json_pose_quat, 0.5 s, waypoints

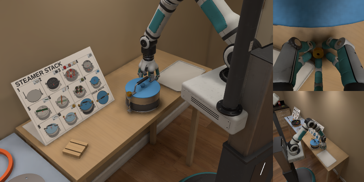R 530 118 897, 0 0 -100, 98 -17 0, 35, tips 0 -25 146, 25 -8 146, 15 21 146, -14 20 146, -24 -8 146. Base. Camera -522 874 1763, 68 -44 -58, -55 -83 -2
{"arm": {"position": [0.530, 0.118, 0.897], "rotation": [0.001, 0.766, 0.643, 0.001], "gripper": 0.035, "thumb": [0.000, -0.025, 0.146], "index": [0.025, -0.008, 0.146], "middle": [0.015, 0.021, 0.146], "ring": [-0.014, 0.020, 0.146], "little": [-0.024, -0.008, 0.146]}, "base": [0.000, 0.000, 0.000]}

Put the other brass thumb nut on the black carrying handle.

{"arm": {"position": [0.530, 0.118, 0.895], "gripper": 0.021, "thumb": [0.000, -0.017, 0.146], "index": [0.017, -0.006, 0.146], "middle": [0.013, 0.018, 0.146], "ring": [-0.009, 0.013, 0.147], "little": [-0.016, -0.005, 0.147]}}
